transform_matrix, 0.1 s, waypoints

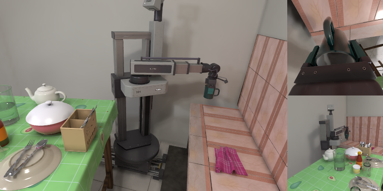R 224 539 212, 0 0 -100, 82 -58 0, 80. Base. Camera 1224 -410 729, -85 32 -41, 35 94 3
matrix: 0.577 0.817 -0.003 0.224 0.817 -0.577 0.002 0.539 0.000 -0.004 -1.000 0.212; gripper: 0.080
base: 0.000 0.000 0.000

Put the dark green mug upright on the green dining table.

matrix: 0.578 0.816 -0.003 0.223 0.816 -0.578 -0.002 0.539 -0.003 -0.001 -1.000 0.260; gripper: 0.060
base: 0.000 0.000 -0.001
